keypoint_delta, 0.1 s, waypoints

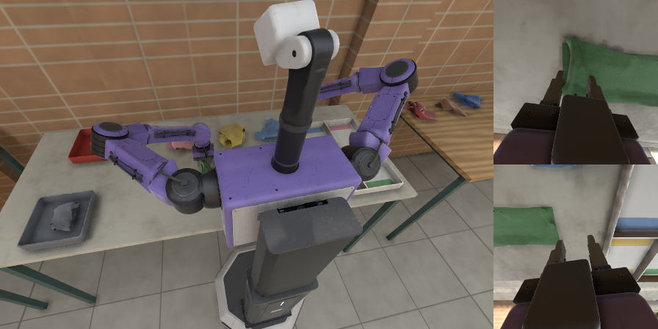R 227 724 799, 0 100 0, 93 0 37, 44. L -167 828 693, 0 100 0, 98 -1 21, 45. Base. Camera 1667, 2 76 65, 100 -3 0

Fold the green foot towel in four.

R499501500501500500501499500 L506510501498501500498501500 B500500500
